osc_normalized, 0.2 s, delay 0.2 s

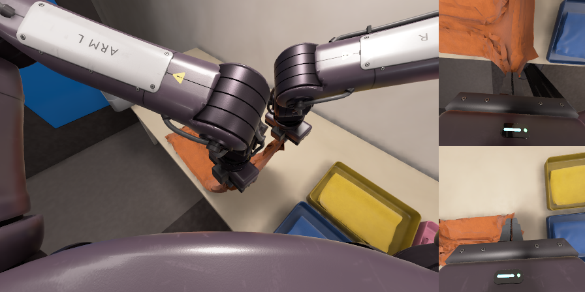R 426 -219 254, 25 -28 -93, -76 -65 -1, 2. L 278 -40 256, 1 0 -100, -77 -64 -1, 2. Base. Head 0 55. Camera 112 -15 654, 58 1 -82, 0 -100 -1

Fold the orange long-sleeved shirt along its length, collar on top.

[-0.002, -0.001, 0.001, 0.000, 0.000, 0.000, 1.00, -0.002, 0.000, 0.001, 0.000, 0.000, 0.000, 0.98, 0.266, 0.225, 0.000, 0.000, 0.000]
